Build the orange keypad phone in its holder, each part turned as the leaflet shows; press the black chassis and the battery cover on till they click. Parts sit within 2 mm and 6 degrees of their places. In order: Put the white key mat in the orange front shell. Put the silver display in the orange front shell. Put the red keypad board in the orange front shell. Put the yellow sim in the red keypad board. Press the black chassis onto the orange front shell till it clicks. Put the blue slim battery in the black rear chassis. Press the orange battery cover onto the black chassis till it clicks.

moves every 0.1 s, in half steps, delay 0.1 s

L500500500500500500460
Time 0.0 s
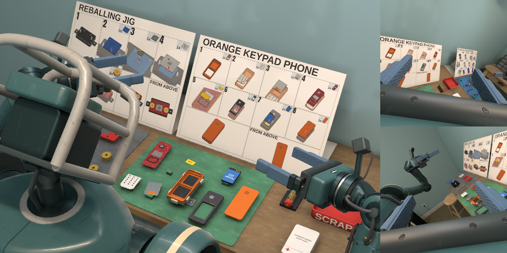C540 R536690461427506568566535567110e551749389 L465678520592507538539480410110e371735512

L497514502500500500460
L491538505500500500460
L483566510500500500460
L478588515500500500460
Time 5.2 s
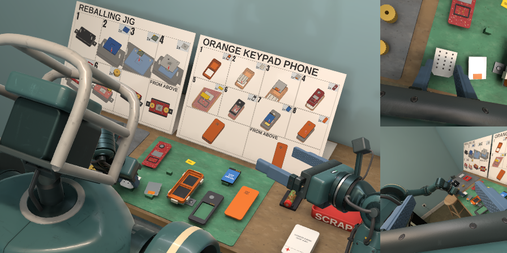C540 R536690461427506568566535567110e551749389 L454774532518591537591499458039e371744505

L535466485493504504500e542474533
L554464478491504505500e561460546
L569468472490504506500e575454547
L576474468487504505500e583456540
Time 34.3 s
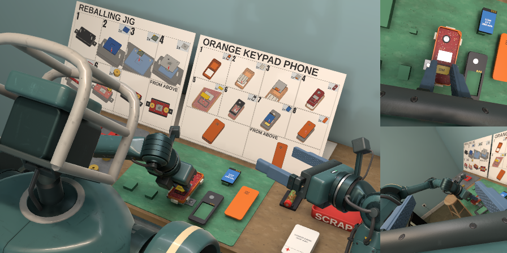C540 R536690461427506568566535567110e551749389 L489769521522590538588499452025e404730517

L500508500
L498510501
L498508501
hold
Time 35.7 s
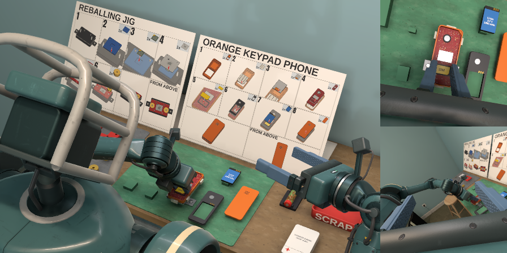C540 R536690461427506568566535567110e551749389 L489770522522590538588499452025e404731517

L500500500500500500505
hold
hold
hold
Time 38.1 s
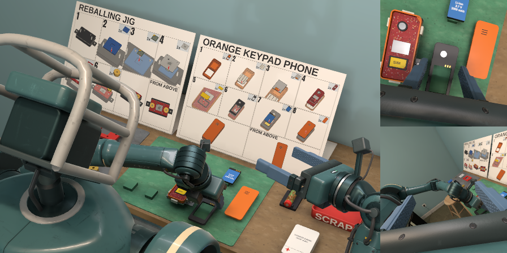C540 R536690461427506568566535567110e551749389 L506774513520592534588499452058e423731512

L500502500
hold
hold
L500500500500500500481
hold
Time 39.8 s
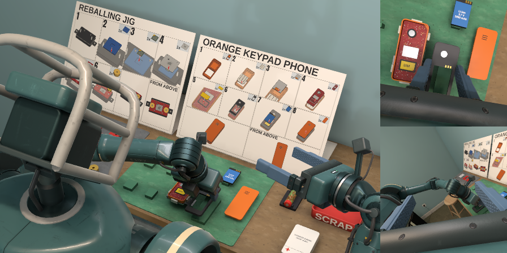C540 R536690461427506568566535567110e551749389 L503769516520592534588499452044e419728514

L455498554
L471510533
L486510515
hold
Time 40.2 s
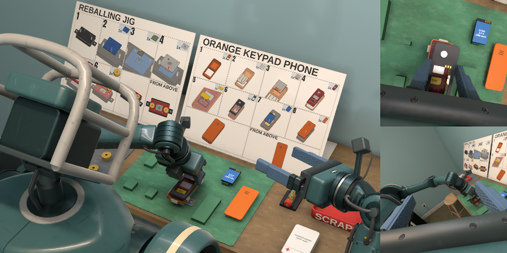C540 R536690461427506568566535567110e551749389 L494767527520592534588498452044e409727518

hold
hold
L500504504
L500510507
L499512505
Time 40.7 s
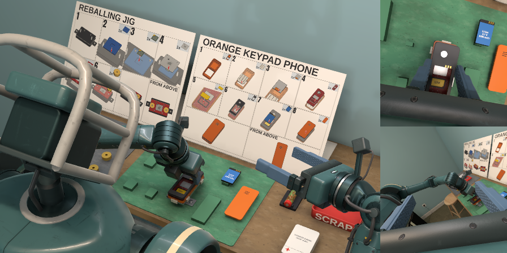C540 R536690461427506568566535567110e551749389 L493768528520592534588499452044e408727518

L499510503
L501510502
L500512500
L500512500
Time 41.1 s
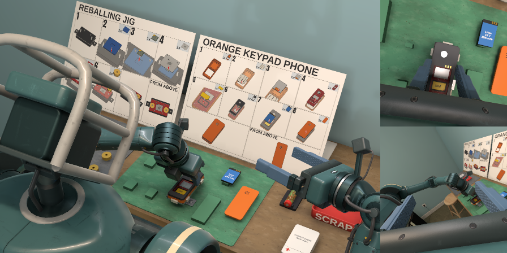C540 R536690460427506568566534567110e551749389 L493770529520592534588499452044e408728518

L500512500
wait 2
L500506500
L500500500498500501514
L500500500498500501507
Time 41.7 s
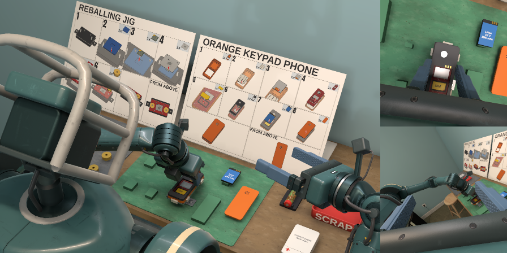C540 R536690460427506568566535567110e551749389 L493770529520592534588499452044e408728518

hold
hold
L500498500
L500490500
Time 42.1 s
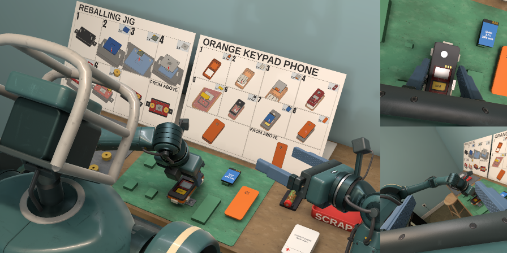C540 R536690461427506568566535567110e551749389 L493770529520592534588499452051e408728518

L503482501500500500493
L524474509502500499500
L548472519503500498500
L571480528503500498500
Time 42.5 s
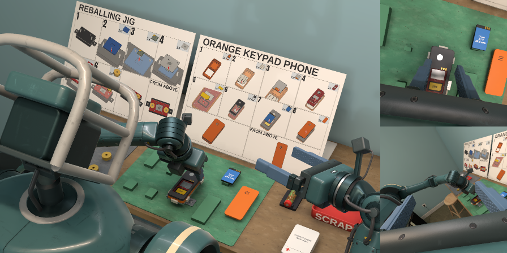C540 R536690461427506568566534567110e551749389 L497766530520592535588499452044e410726518

L588488533503500498500
L593498534505500497500
L586508534505500497500
L563518526
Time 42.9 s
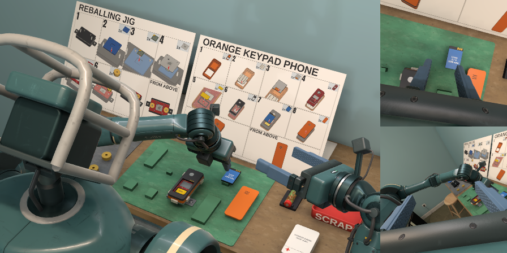C540 R536690461427506568566535567110e551749389 L513764536521591536588499452044e426722514

L537524516503500498500
L517518509
L505508501502500499500
hold
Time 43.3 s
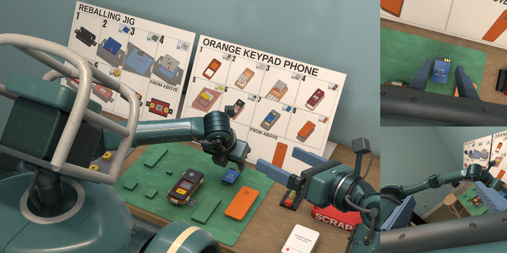C540 R536690461427506568566535567110e551749389 L522768540522590538588499453044e436720509

hold
L499520498
L498540497
L498536497
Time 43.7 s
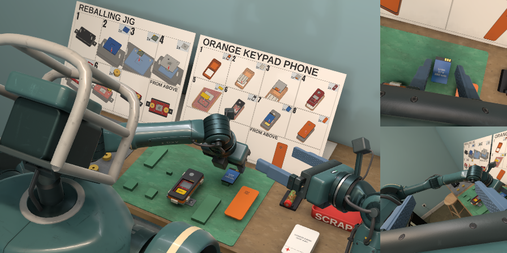C540 R536690461427506568566534567110e551749389 L522771540522590539588499453044e435721509

L499520498
L500508500
hold
hold
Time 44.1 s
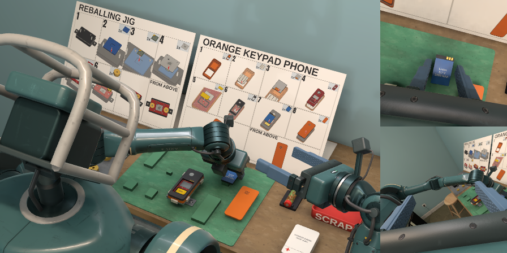C540 R536690461427506568566535567110e551749389 L522775539522590539588499453044e435724508

hold
L500500500500500500485
hold
hold
hold
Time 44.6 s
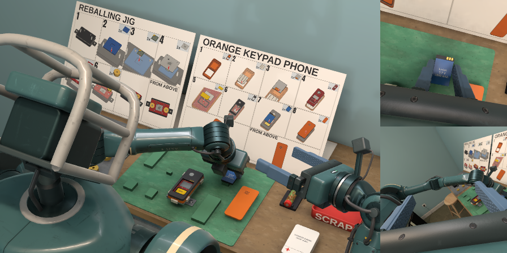C540 R536690461427506568566535567110e551749389 L522775539522590539588499453033e435724508

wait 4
L500492500
L497484499
L484472493
L467468482
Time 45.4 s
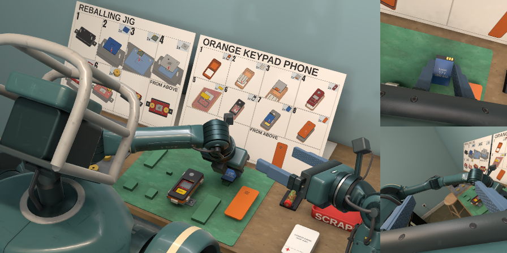C540 R536690461427506568566535567110e551749389 L522773539522590539588499453033e435723509

L446468474
L431474468
L424482463
L423488461
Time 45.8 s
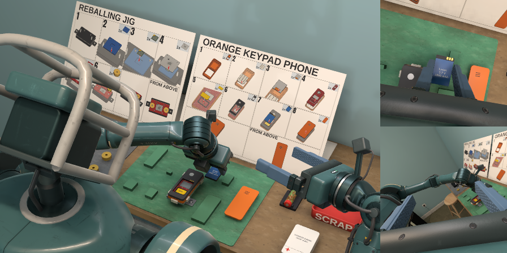C540 R536690461427506568566535567110e551749389 L511766534522589539588499452033e424723515

L424494463
L427502466498500501500
L446514474
L468520484
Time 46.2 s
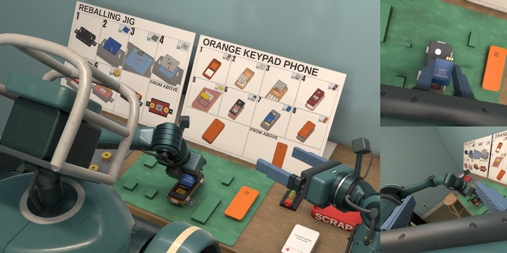C540 R536690461427506568566535567110e551749389 L493765526523589539588499452033e409726518

L486516492
L496506498
hold
hold
L500506500
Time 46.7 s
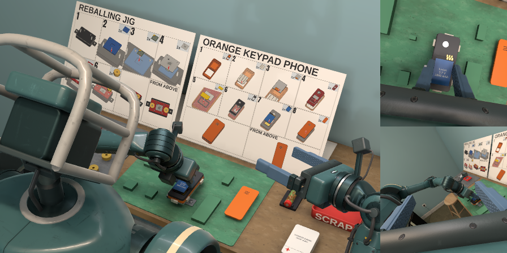C540 R536690461427506568566535567110e551749389 L491767524522590539588499452033e406728518

L501510502
L501508502
L500506500
hold
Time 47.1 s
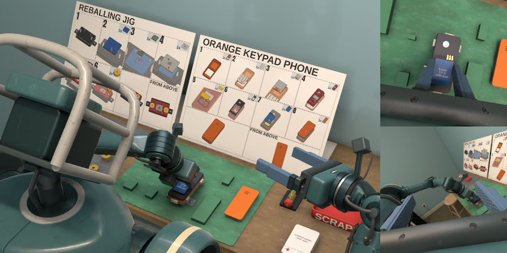C540 R536690461427506568566535567110e551749389 L491769524522590539588499452033e405728518

hold
hold
L500500500500500500514
L500500500500500500505
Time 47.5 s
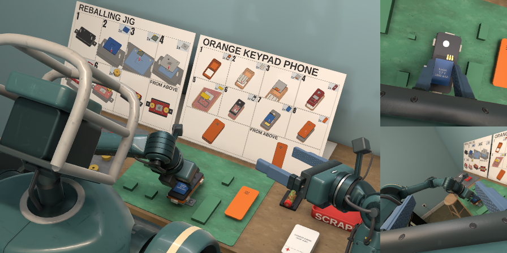C540 R536690461427506568566535567110e551749389 L491769524522590539588499452034e405729518

hold
hold
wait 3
L500492500500500500520
L504482500
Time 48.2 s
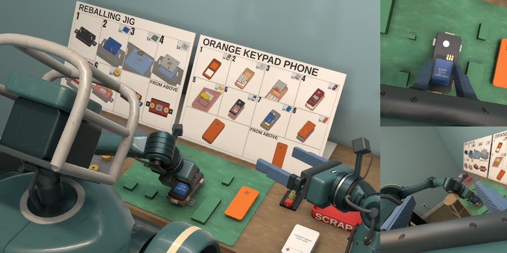C540 R536690461427506568566535567110e551749389 L491769524522590539588499452038e405729518

L523474496
L543474491
L565480486
L582490483
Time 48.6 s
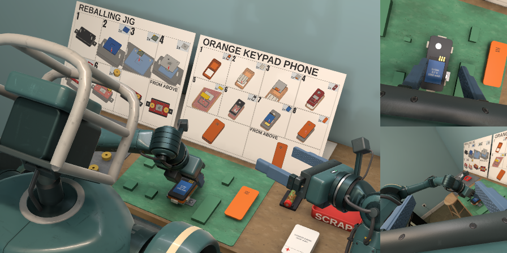C540 R536690461427506568566535567110e551749389 L496765523522590538588499452058e411726518

L590498481498500501500
L590506481
L589512482
L582518483
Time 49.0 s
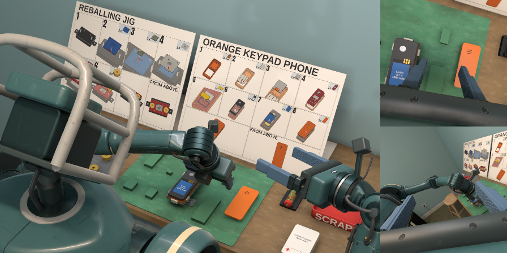C540 R536690461427506568566535567110e551749389 L514764519521590537588499453058e429724512

L558522488
L535526494
L515518498
hold
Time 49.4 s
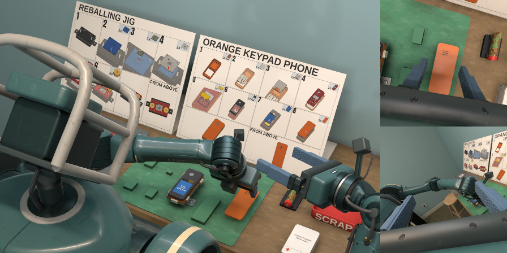C540 R536690461427506568566535567110e551749389 L527768517521590537588499453058e441723504

hold
L499520498
L501540497
L501536497
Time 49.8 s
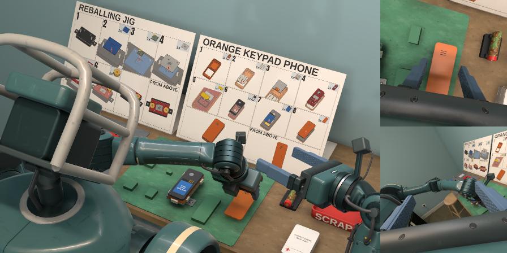C540 R536690461427506568566534567110e551749389 L528771516521590538588499453058e441724503

L500518500
L500508500
hold
L500500500
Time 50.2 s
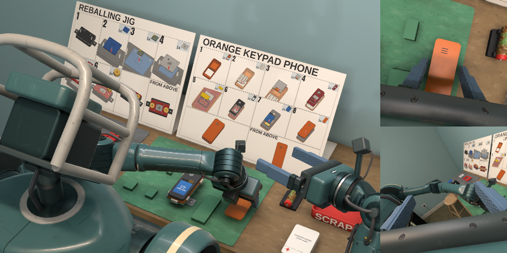C540 R536690461427506568566535567110e551749389 L528776516521590538588499453058e441726502

hold
hold
L500500500500500500484
hold
hold
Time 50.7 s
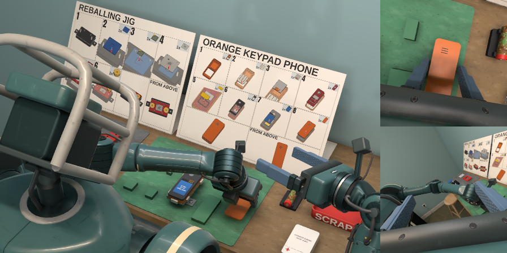C540 R536690461427506568566535567110e551749389 L528776516521590538588499453049e441726502

hold
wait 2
L500492500
L497482502
L481470506
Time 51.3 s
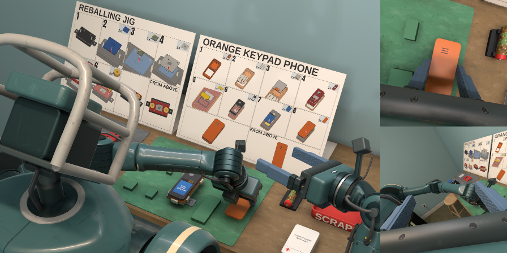C540 R536690461427506568566535567110e551749389 L528775516521590538588499453047e441726502

L462466510
L439468519
L423472523
L414476524
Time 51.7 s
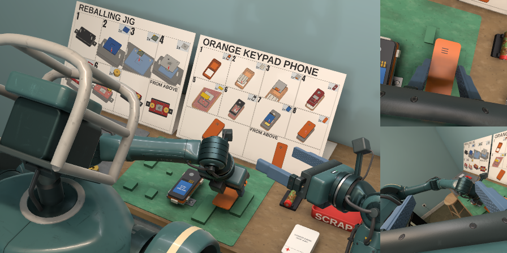C540 R536690461427506568566535567110e551749389 L518768519522590538588499452047e434725508

L413484525
L414492524
L419500523
L440510516
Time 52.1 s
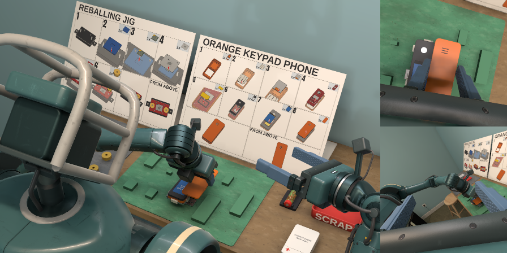C540 R536690461427506568566535567110e551749389 L499765524522590538588498452047e416725517

L464518509
L484514504
hold
hold
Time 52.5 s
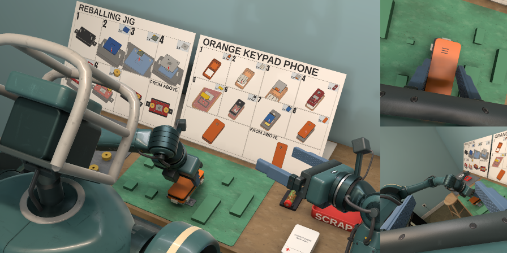C540 R536690461427506568566535567110e551749389 L493767526522590538588499452047e407727518

hold
L500506504
L499510510
L498512508
L499512503
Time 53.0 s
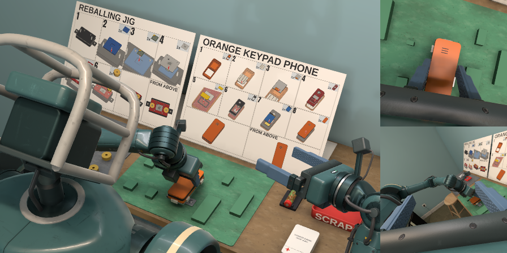C540 R536690461427506568566535567110e551749389 L492769527521590538588499453047e407727518

L499514498
L501514497
hold
hold
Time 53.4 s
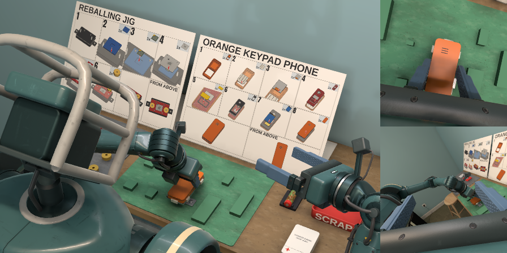C540 R536690460427506568566534567110e551749389 L492770527522590539588499453047e406728518

hold
L500508500
L500502500498500501514
L500502500498500501507
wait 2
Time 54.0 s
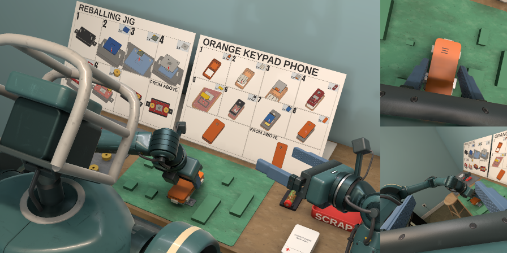C540 R536690461427506568566535567110e551749389 L492770528521590538588499453054e407728518

L499496498499500498521
L500490500
L499478498500500500500
L496460489
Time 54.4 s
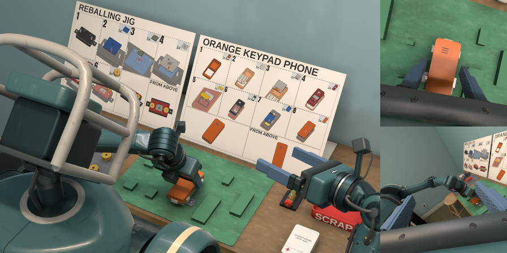C540 R536690461427506568566535567110e551749389 L492769527522590537588498453065e406728518

L489444476
L481434467
L479430464
L481444467
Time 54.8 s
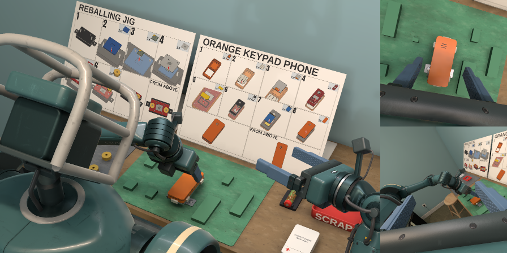C540 R536690461427506568566535567110e551749389 L491760524522590538588499452075e406724520

L487462477e501468511
L493482488e501472509
L498494497
hold
